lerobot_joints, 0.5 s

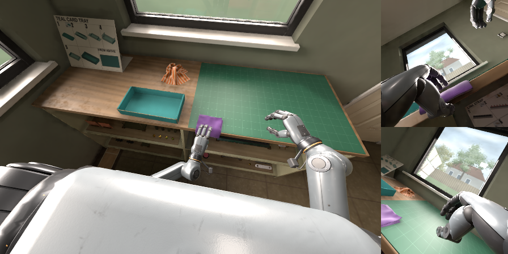R joints -33 23 10 141 62 -39 -23, 449 -270 960, 53 34 -78, 76 23 61, 27, tips 17 25 123, 25 68 125, 6 68 124, -15 69 121. L joints -6 15 -50 75 -130 -57 146, 446 -25 801, 90 -20 -38, -39 -1 -92, 47, tips 17 -15 124, 26 -78 125, 6 -78 125, -15 -79 121. Torso joints 679. Base. Head 10 60. Camera 116 11 1417, 49 9 -87, 17 -98 0
{"right_j1.pos": -32.7, "right_j2.pos": 23.4, "right_j3.pos": 10.3, "right_j4.pos": 141.2, "right_j5.pos": 61.8, "right_j6.pos": -39.0, "right_j7.pos": -23.5, "right_grip.pos": 28, "right_thumb_x.pos": 16.5, "right_thumb_y.pos": 25.0, "right_thumb_z.pos": 123.2, "right_index_x.pos": 25.4, "right_index_y.pos": 68.2, "right_index_z.pos": 124.6, "right_middle_x.pos": 5.6, "right_middle_y.pos": 68.2, "right_middle_z.pos": 124.4, "right_ring_x.pos": -14.5, "right_ring_y.pos": 68.5, "right_ring_z.pos": 121.0, "left_j1.pos": -6.3, "left_j2.pos": 15.0, "left_j3.pos": -49.7, "left_j4.pos": 75.3, "left_j5.pos": -130.1, "left_j6.pos": -57.2, "left_j7.pos": 146.3, "left_grip.pos": 49, "left_thumb_x.pos": 16.8, "left_thumb_y.pos": -14.7, "left_thumb_z.pos": 123.5, "left_index_x.pos": 26.4, "left_index_y.pos": -78.4, "left_index_z.pos": 125.1, "left_middle_x.pos": 5.6, "left_middle_y.pos": -78.4, "left_middle_z.pos": 124.8, "left_ring_x.pos": -15.4, "left_ring_y.pos": -78.7, "left_ring_z.pos": 121.2, "t1.pos": 679.3, "forward.pos": 0.0, "left.pos": 0.0, "turn_left.pos": 0.0, "pan.pos": 10.0, "tilt.pos": 60.1}

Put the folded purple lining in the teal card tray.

{"right_j1.pos": -33.3, "right_j2.pos": 23.3, "right_j3.pos": 11.2, "right_j4.pos": 141.5, "right_j5.pos": 62.1, "right_j6.pos": -38.8, "right_j7.pos": -23.3, "right_grip.pos": 28, "right_thumb_x.pos": 16.9, "right_thumb_y.pos": 24.7, "right_thumb_z.pos": 123.6, "right_index_x.pos": 25.3, "right_index_y.pos": 68.3, "right_index_z.pos": 124.6, "right_middle_x.pos": 5.6, "right_middle_y.pos": 68.2, "right_middle_z.pos": 124.5, "right_ring_x.pos": -14.9, "right_ring_y.pos": 68.5, "right_ring_z.pos": 121.1, "left_j1.pos": -6.1, "left_j2.pos": 14.9, "left_j3.pos": -49.6, "left_j4.pos": 75.1, "left_j5.pos": -130.0, "left_j6.pos": -57.1, "left_j7.pos": 146.4, "left_grip.pos": 49, "left_thumb_x.pos": 16.9, "left_thumb_y.pos": -15.2, "left_thumb_z.pos": 124.3, "left_index_x.pos": 26.1, "left_index_y.pos": -78.6, "left_index_z.pos": 125.1, "left_middle_x.pos": 5.6, "left_middle_y.pos": -78.4, "left_middle_z.pos": 124.7, "left_ring_x.pos": -15.2, "left_ring_y.pos": -78.9, "left_ring_z.pos": 121.2, "t1.pos": 679.3, "forward.pos": 0.0, "left.pos": 0.0, "turn_left.pos": 0.0, "pan.pos": 9.9, "tilt.pos": 60.0}
